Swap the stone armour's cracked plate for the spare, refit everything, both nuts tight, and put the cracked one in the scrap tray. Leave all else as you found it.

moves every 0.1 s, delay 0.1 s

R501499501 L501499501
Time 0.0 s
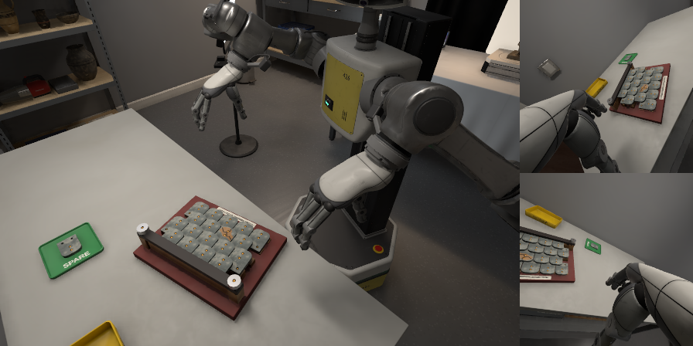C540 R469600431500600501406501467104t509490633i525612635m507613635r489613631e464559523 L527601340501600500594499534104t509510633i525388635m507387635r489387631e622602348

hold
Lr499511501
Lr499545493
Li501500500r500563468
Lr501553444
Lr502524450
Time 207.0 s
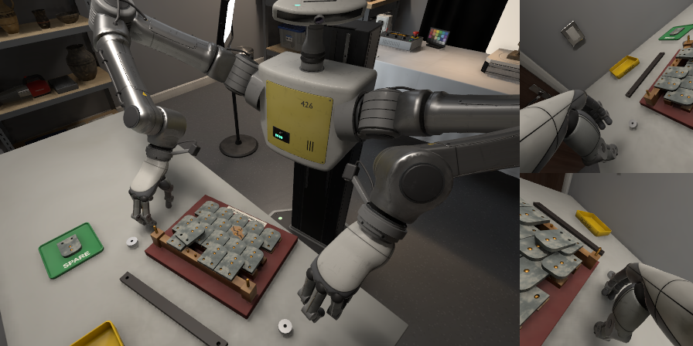C540 R428641386500600501447501415049t513518634i525583636m507584635r489543571e401540467 L522614313500600501578499562035t514475634i525424635m507423635r489457571e629554347

R500503501
R500502500
hold
hold
Rt500497500i501504500m500503500
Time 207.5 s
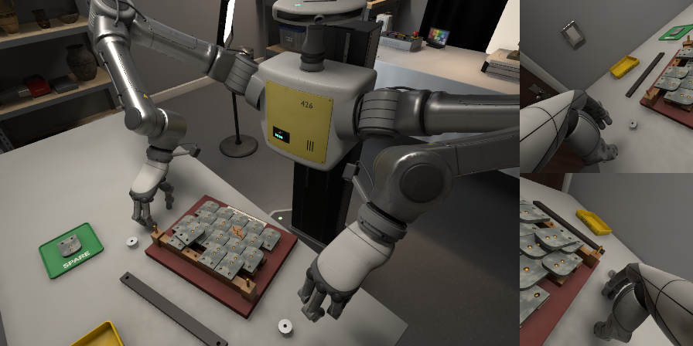C540 R428642385500600501447501415049t513518634i525582636m507583635r489543571e401540466 L522614313500600501578499562035t514475634i525424635m507423635r489457571e629554347

Rt499494500i501509500m500508500
Rt499492500i501512499m500511500
Ri500511499m500510500
Ri500504500m500507500
Rt500499500i499498500
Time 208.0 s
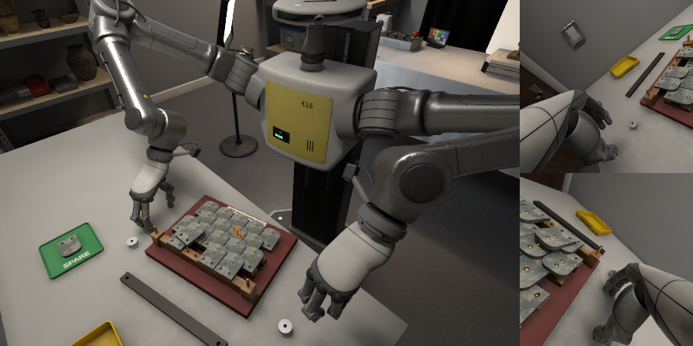C540 R428642385500600501447501415068t512510634i526595635m507593635r489543571e401540466 L522614313500600501578499562035t514475634i525424635m507423635r489457571e629554347

hold
Ri500497500m500501500
Rm500500501
Rm500499501
hold
R501495501m500498500
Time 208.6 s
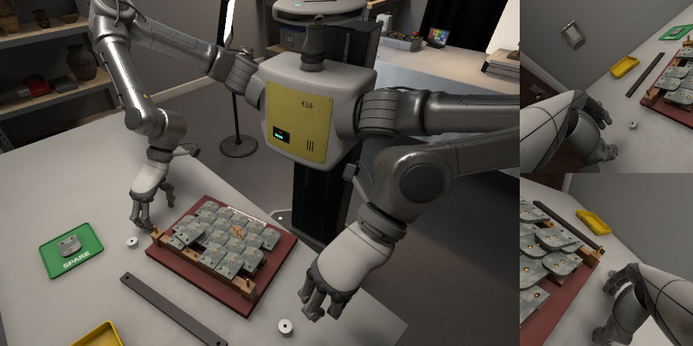C540 R428642385500600501447501415067t512510634i526591635m507595635r489543571e401540466 L522614313500600501578499562035t514475634i525424635m507423635r489457571e629554347

R501485501m500498500
R501475500m500498500
R502471499e507486510
R505472498m500499500e508486507
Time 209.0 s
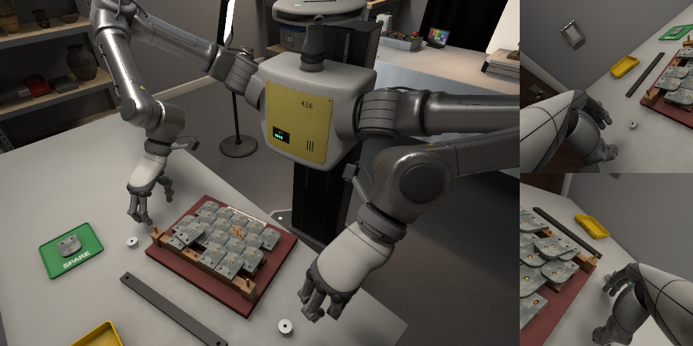C540 R428634385500600501447501415066t512510634i526591635m507592636r489543571e402536470 L522614314500600501578499562035t514475634i525424635m507423635r489457571e629554347

R508473496e508488504
R510474492e509489499
R513474488
R519478483
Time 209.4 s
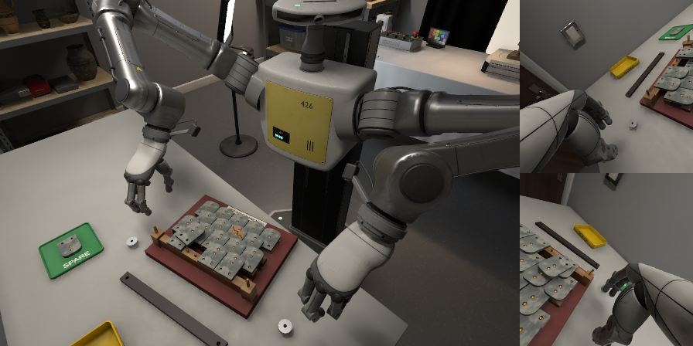C540 R432623381500600501447501415066t512510634i526591635m507592635r489543571e406531471 L522614313501600501578499562035t514475634i525424635m507423635r489457571e629554347

R525485476
R530492471
R532497469e521494458
R533499470e523495458
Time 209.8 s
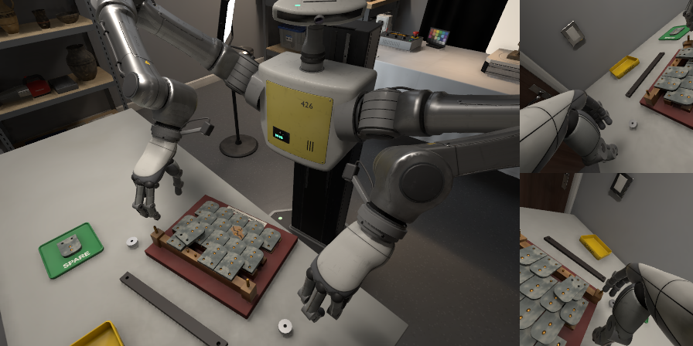C540 R444619370500600502447502415066t512510634i526591635m507592635r489543571e414527457 L522614313501600501578499562035t514475634i525424635m507423635r489457571e629554347

R534499470e524497459
R534499470
R533500470
R532500470
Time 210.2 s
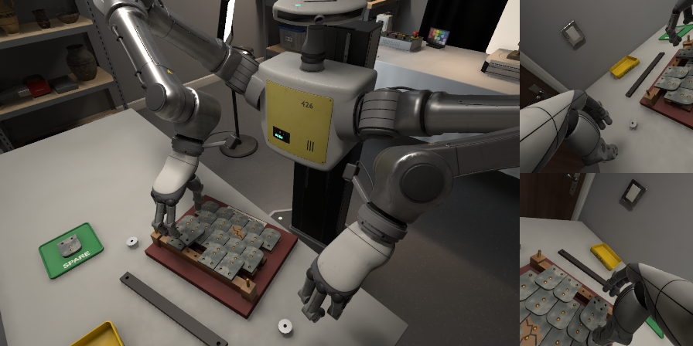C540 R458619357500600502447502415066t512510634i526591635m507592635r489543571e424527440 L522614313501600501578499562035t514475634i525424635m507423635r489457571e629554347

R532502470
R526508476e523507469
R516517485
R507517494
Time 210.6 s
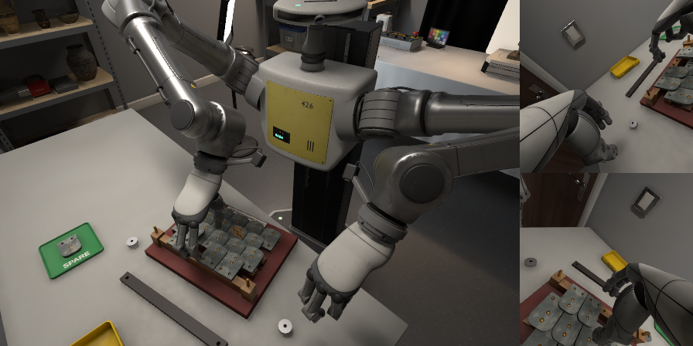C540 R469623346500600502447502415066t512510634i526591635m507592635r489543571e433529428 L522614313500600501578499562035t514475634i525424635m507423635r489457571e629554347

R501510500
R500502502
hold
hold
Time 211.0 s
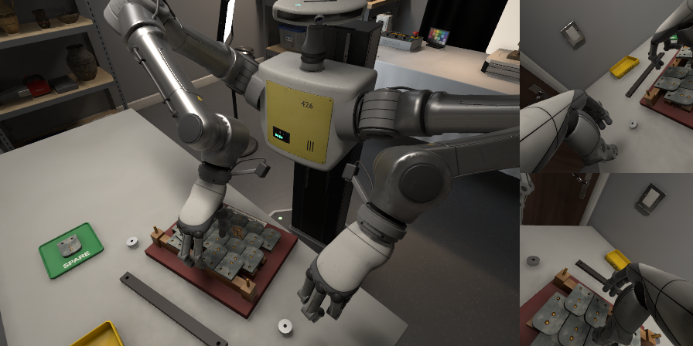C540 R469626346500600501447501415066t512510634i526591635m507592635r489543571e433531427 L522614313500600501578499562035t514475634i525424635m507423635r489457571e629554347

hold
hold
Rt500498500i499503501m500494498
Rt499492501i496510502m499477489
Rt497485500i493516500m499463470
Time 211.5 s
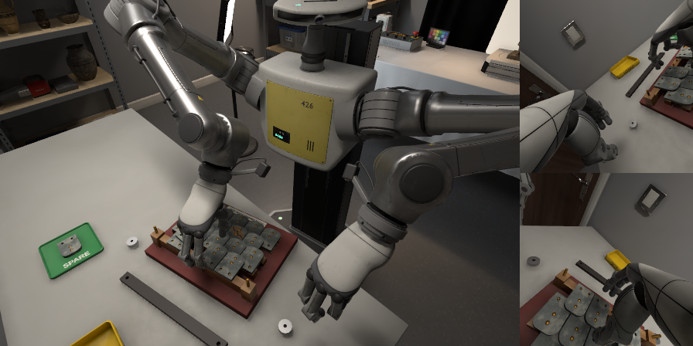C540 R469625346500600501447501415066t512509634i525594636m507588634r489543571e433531427 L522614313500600501578499562035t514475634i525424635m507423635r489457571e629554347

Rt498483499i493516498m500465454
Ri494510497m502480463
Rm501493481
Rm500498492
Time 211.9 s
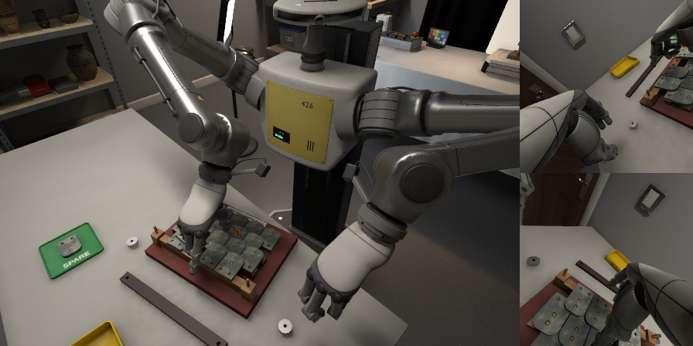C540 R469625346500600501447501415072t509491633i517611635m506548587r489543571e433531427 L522614313500600501578499562035t514475634i525424635m507423635r489457571e629554347

Ri500503499m500500494
Rt500503501i500501500
Rt501507501i500497500m500500498
Rt502510500i500493500
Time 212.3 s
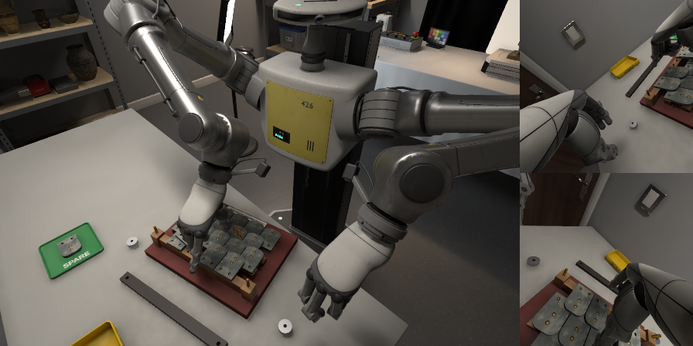C540 R469625346500600501447501415070t509492634i516609635m506547580r489543571e433531427 L522614313500600501578499562035t514475634i525424635m507423635r489457571e629554347

Rt502510500i500491500
Rt502509500i500491500
Rt502509498i500490497
Rt502510494i500490494
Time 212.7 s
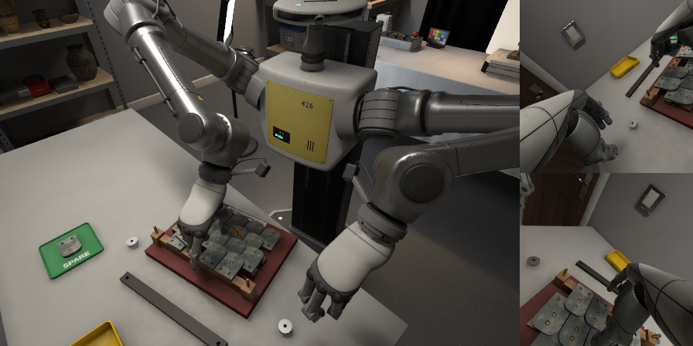C540 R469625346500600501447501415051t511505634i516597636m507547580r489543571e433531427 L522614313500600501578499562035t514475634i525424635m507423635r489457571e629554347

Rt500506500i500495500m500500499r500500499
Rt500500499i500501499m501500500r500501500
Rt500500498i500500499m500500501
Rt500504498i500496498m500500499
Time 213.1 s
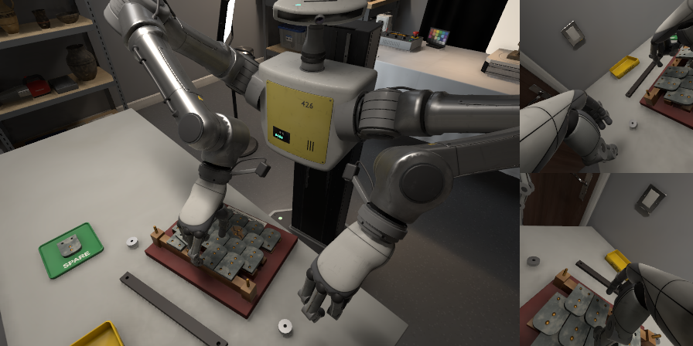C540 R469625346500600501447501415041t512511632i516590633m507547580r489544571e433531427 L522614313500600501578499562035t514475634i525424635m507423635r489457571e629554347

Rt500500498i500500499m499500500
Rt500501500i500499500r500499500
Rt500504499i500496499m500500499r500500499
Rt500501500i500500499m501500500r500499500
Rt500503500i500497500m500500499r500500499
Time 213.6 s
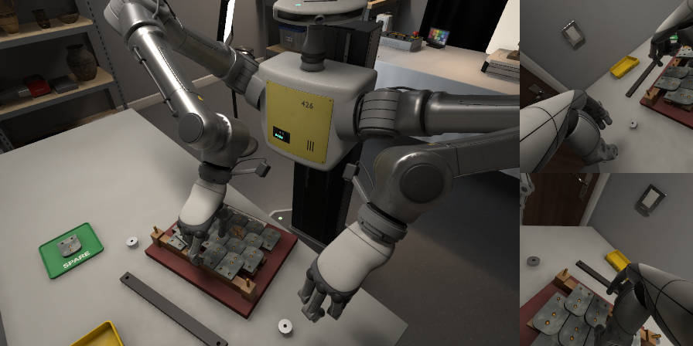C540 R469625346500600501447501415035t513515629i516586631m506547579r489544571e433531427 L522614313500600501578499562035t514475634i525424635m507423635r489457571e629554347

Rt500506499i501495500m500500497r500500497
Rt500508499i501492500
Rt499503501i501499502m500499502
Rt497490505i502513505m499500521
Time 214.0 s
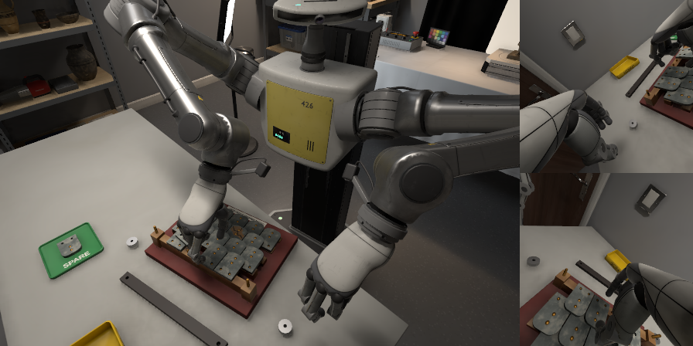C540 R469625346500600501447501415026t514521629i517581631m507547577r489544568e433531427 L522614313500600501578499562035t514475634i525424635m507423635r489457571e629554347

Rt495477506i504522506m499521547r500500502
Rt496475503i507525502m500554551r500500503
Rt497481499i506514499m501564533r500500503
Ri504508498m501545511
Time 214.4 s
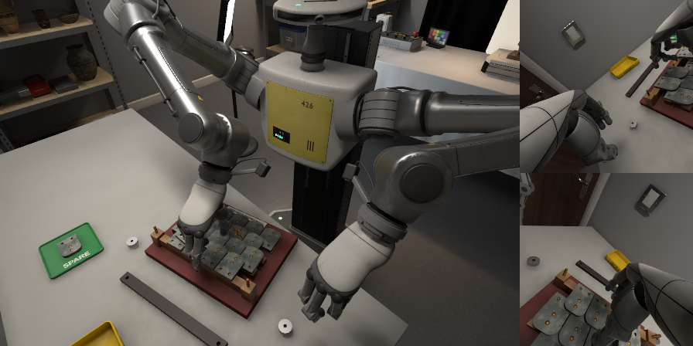C540 R469625346500600501447501415081t510497635i523607636m506581631r489543570e433531427 L522614313500600501578499562035t514475634i525424635m507423635r489457571e629554347

Rt499495499i502504499m501519501
hold
R500499501500502500500t500503501i500497501m500498500
R499496502500514500500t500507502m500498500
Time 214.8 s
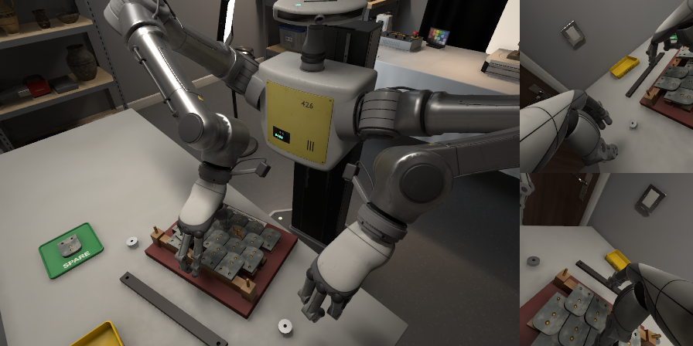C540 R469625346500600501447501415104t509490633i526613635m507612636r489544571e434531426 L522614313500600501578499562035t514475634i525424635m507423635r489457571e629554347

R498494503500527500500t500503501i500499501m500499500
R498493504500535500500t501503500i500498500m500497500
R497493504500536500500i500496500m500495500
R496493505500536499500t500502499i500493499e526500486
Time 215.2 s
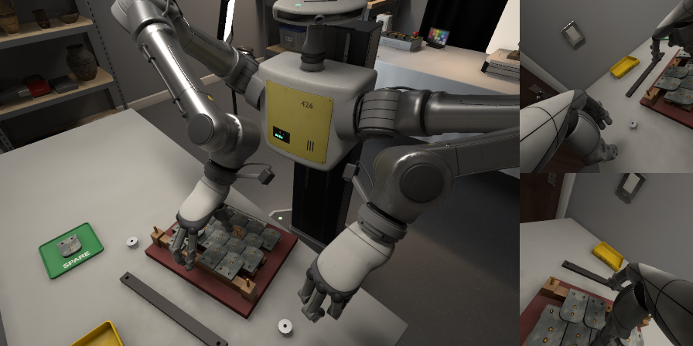C540 R468623346501600501419502441096t510496634i525607637m507609635r489544571e443529422 L522614313500600501578499562035t514475634i525424635m507423635r489457571e629554347

R496492505500536499500t501503499i500496498m500495500
R496492505501536499500t501503500m500495500
R495494506501536500500t501505500i500496499m500494500
R494495507501536500500t501506500i500495500m500495500
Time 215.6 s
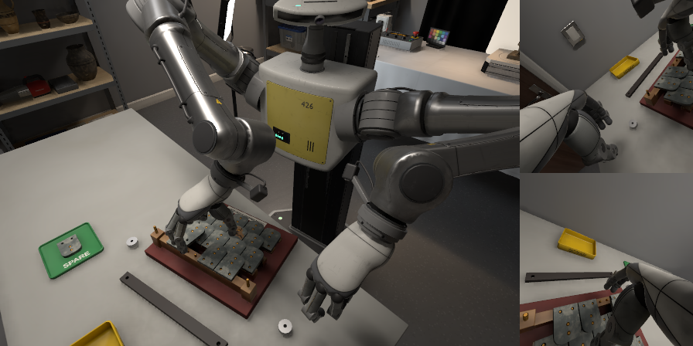C540 R466621348503600500401503488086t510499634i525600635m507602635r489544571e450530417 L522614313500600501578499562035t514475634i525424635m507423635r489457571e629554347

R494496507501536499500i500494500m500495500
R493496508500535499500t501505500m500495500
R492497509500535499500t500501500i500499500m500499500e503511490
R491497509500535499500t500506500i500497500m500498499r500500499
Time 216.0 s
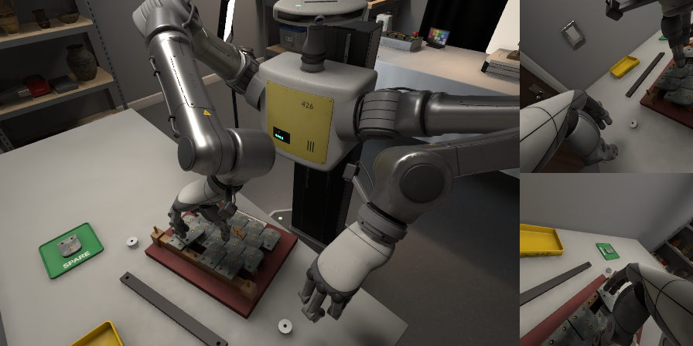C540 R463619351504600498408504538073t511506634i525594635m507596635r489544571e452534413 L522614313500600501578499562035t514475634i525424635m507423635r489457571e629554347

R492498509500535499500t500502500i500499500m500499500r500500501
R492499510500535499500t500503500i500498500m500498500r500500501
R491500510500535499500t500500501i500501500m500498500r500500501
R491499510500536499500t500500501
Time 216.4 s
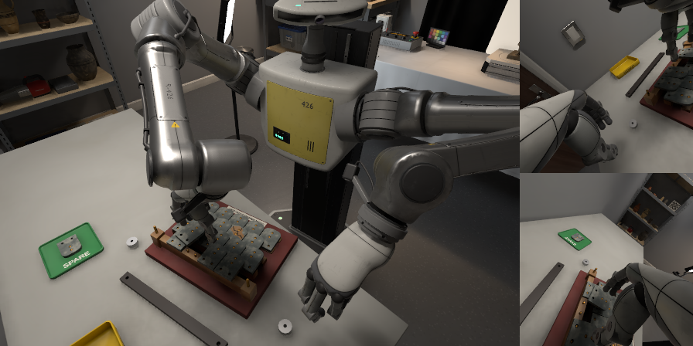C540 R460619354504600496438506579068t512509634i525592635m507594635r489544572e449538412 L522614313500600501578499562035t514475634i525424635m507423635r489457571e629554347

R491500510500536499500t500499500e487510499
R492501509499535499500t500500499
R493502509499535499500
R493503508500535499500
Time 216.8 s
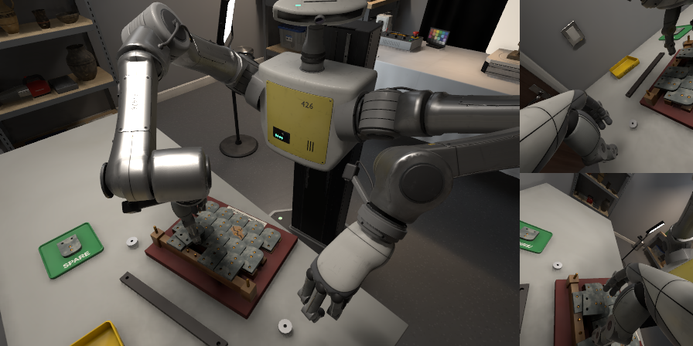C540 R456619358502600493485507599068t512509634i525593635m507593635r489544572e442541413 L522614313500600501578499562035t514475634i525424635m507423635r489457571e629554347

R494504507500535499500
R496505506499535499500e482506507
R497506506499535500500e482503510
R497506505499535500500e477506512
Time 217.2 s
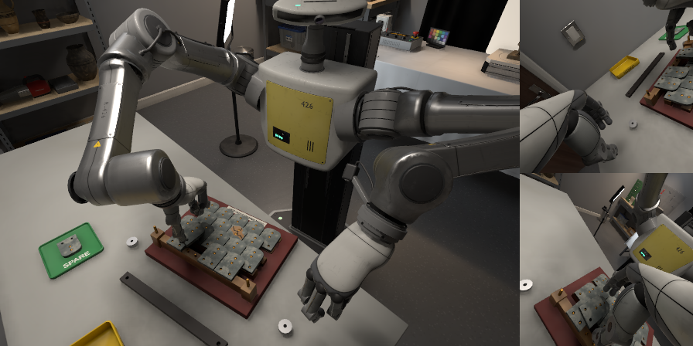C540 R454621360499600493535507593068t512509634i525593635m507593635r489544572e434542417 L522614313500600501578499562035t514475634i525424635m507423635r489457571e629554347

R497505504499533499500e473509513
R497503503499521499500e481508509
hold
hold
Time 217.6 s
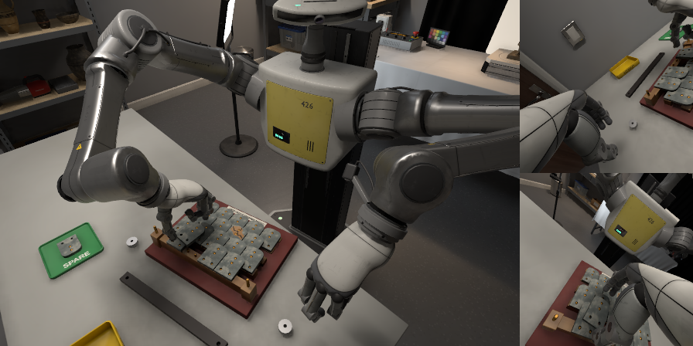C540 R453623361496600493567508574068t512509634i525593635m507593635r489544572e427544421 L522614314501600501578499562035t514475634i525424635m507423635r489457571e629554347

hold
R500503502500501500500
R500508502
R500510501
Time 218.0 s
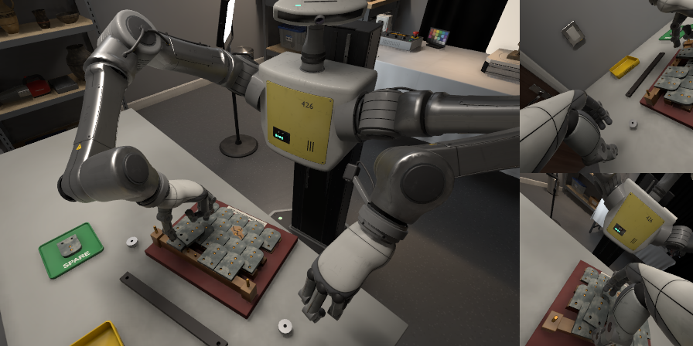C540 R454624361496600494568507573068t512509634i525593635m507593635r489544572e427545420 L522614313500600501578499562035t514475634i525424635m507423635r489457571e629554347

R501509501t500501500i500499500
R501507501500500500500
R500505502m500499500
R499504502
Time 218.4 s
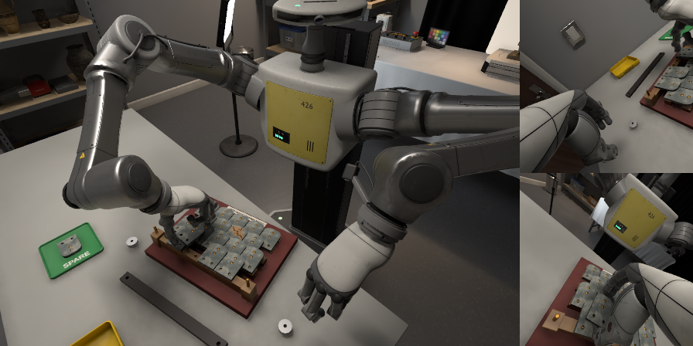C540 R454628361496600494568507573067t512509634i525592635m507593635r489544572e426547420 L522614313500600501578499562035t514475634i525424635m507423635r489457571e629554347

R500503501
hold
hold
hold
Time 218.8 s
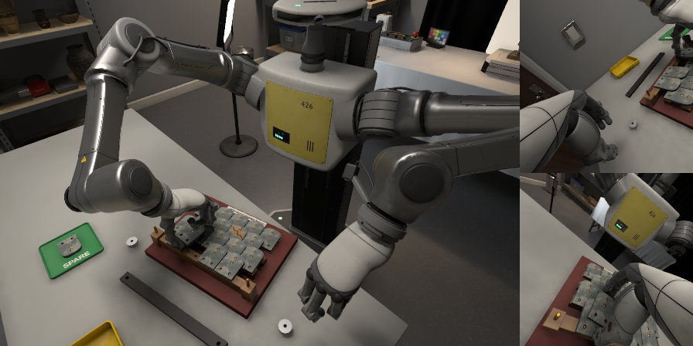C540 R454629361496600494568507573067t512509634i525592635m507592635r489544572e426547419 L522614313500600501578499562035t514475634i525424635m507423635r489457571e629554347

Rt500503500i501498500m500499500
Rt501506500i501495500m500495500
Ri500495500
Rt501505500i500495500m500495500
R500500502t501504500i500495500m500495500
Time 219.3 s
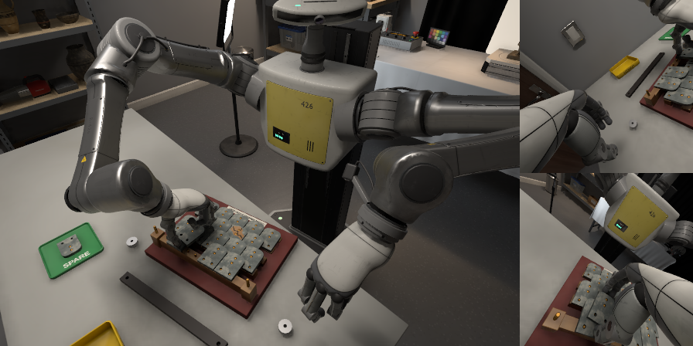C540 R454629361496600494568507573057t513515634i526588635m507588635r489544572e426547419 L522614313500600501578499562035t514475634i525424635m507423635r489457571e629554347

Ri500498500m500499500r500500499
Rt500507500i499497500m500498500r500500497
Rt500510499i499496499m500497499
Rt500509499r500500497
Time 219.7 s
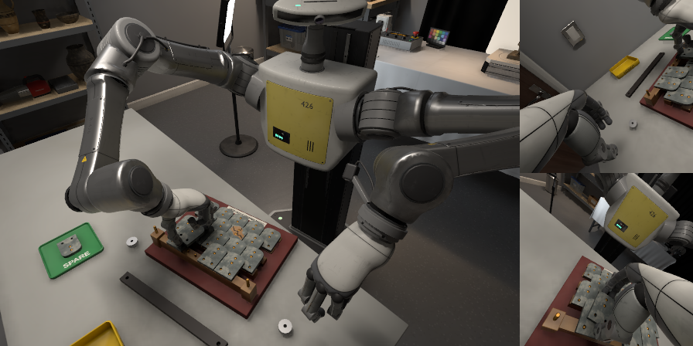C540 R454629361496600494568507573052t513517634i525585635m507586635r489544569e426547419 L522614313500600501578499562035t514475634i525424635m507423635r489457571e629554347

Rt500510499i500494500m500495499r500500497
Rt500510499r500500497
Rt500510499r500500497
Rt500510499r500500497
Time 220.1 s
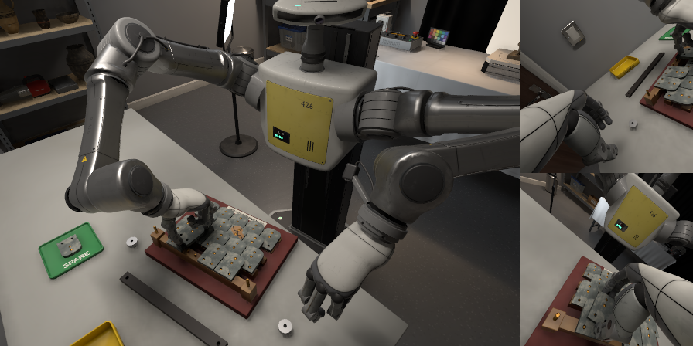C540 R454629361496600494568507573052t513517634i526585636m507585635r489544566e426547419 L522614313500600501578499562035t514475634i525424635m507423635r489457571e629554347

R500499501t500510499r500501497
R500496501501498500500t500510499r500501497
R499493501501497500500t500510499r500501497
R494494499501494500500t500510499r500501498
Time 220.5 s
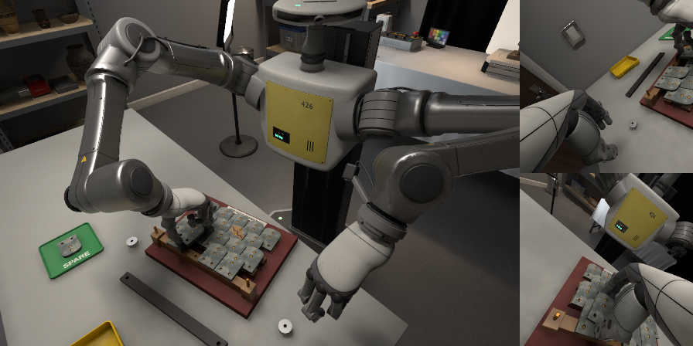C540 R454628361496600495566507575046t514521634i526583636m507584635r489545562e427547419 L522614313500600501578499562035t514475634i525424635m507423635r489457571e629554347

R489498498500490500500t500507499i500495499m500495500r500501499
R487500497500488499500t500504499m500497500r500501500
R488499497500489500500t500503500i500497500r500500501
R492499499t500502500i500499500m500499500r500500502
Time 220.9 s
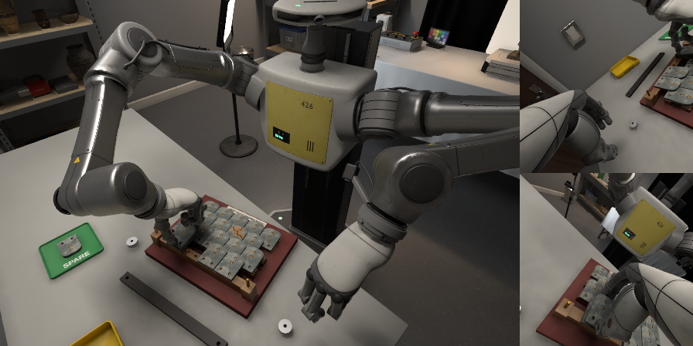C540 R449627359498600494555506584044t514521634i526581635m507582635r489546561e428550417 L522614313500600501578499562035t514475634i525424635m507423635r489457571e629554347

R498498500500498501500t500502500r500499503
R500499501t500501500r500499504
Rr500499504
hold
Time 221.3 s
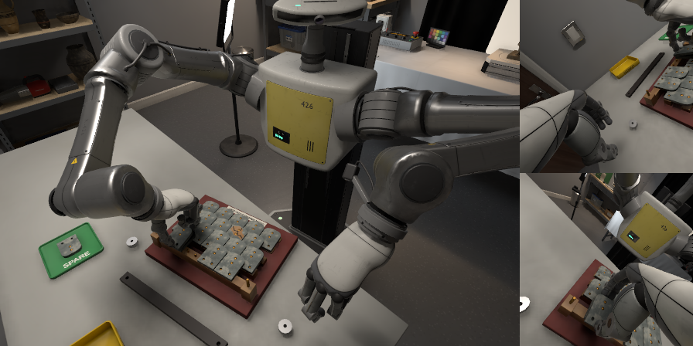C540 R448627359497600494553506585044t514521634i526581635m507582635r489544566e428550416 L522614313500600501578499562035t514475634i525424635m507423635r489457571e629554347

R500499502r500500502
R500499502t500501500r500500501
Rt500501500i500501500m500501500r500500499
R499499501500499500500t500499500
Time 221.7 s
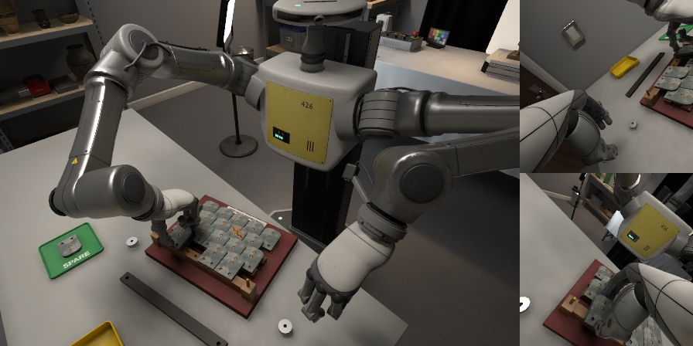C540 R448627359497600494553506585044t514521634i526581635m507582635r489544567e428550416 L522614313500600501578499562035t514475634i525424635m507423635r489457571e629554347

R499500501500499499500
Rt500498500i500501500m500501500r500500501
R500500500t499495500i500504500m500504500r500499503
R500499500501500500500
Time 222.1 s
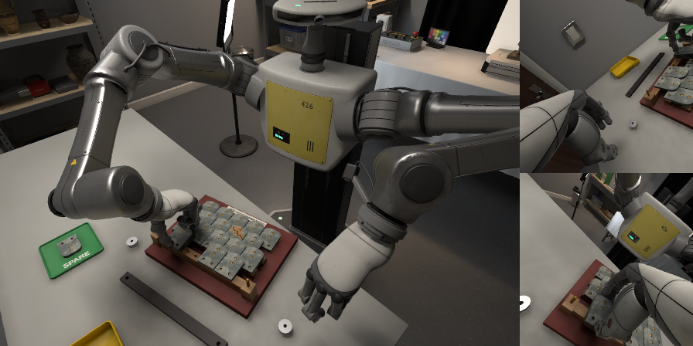C540 R448627359498600494552506585048t513519634i526583635m507584635r489544567e428550416 L522614313500600501578499562035t514475634i525424635m507423635r489457571e629554347

R499499500t499492500i500506500m500506500
Rt499492500i500507500m500507500r500500502
Rt499494500
Rr500500502
